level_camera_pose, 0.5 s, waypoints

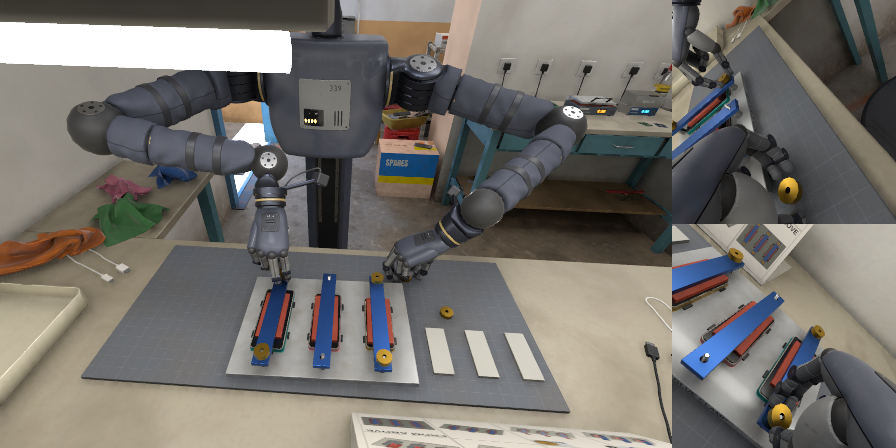R -102 471 464, 1 100 0, 8 0 -100, 16, tips 10 30 124, 24 59 125, 7 62 125, -10 42 56, -22 42 51. L 170 509 499, -1 100 0, 100 1 -4, 38, tips 16 -20 124, 24 -73 125, 7 -73 125, -10 -40 66, -21 -39 59. Base. Camera 533, 1 60 80, 100 -2 0
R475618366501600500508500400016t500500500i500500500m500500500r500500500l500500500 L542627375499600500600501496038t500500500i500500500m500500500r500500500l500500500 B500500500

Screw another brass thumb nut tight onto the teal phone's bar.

R474618366500600500514500401004t500499500r501499500 L542627375500600500600500495028t499495500i500506500m500505500
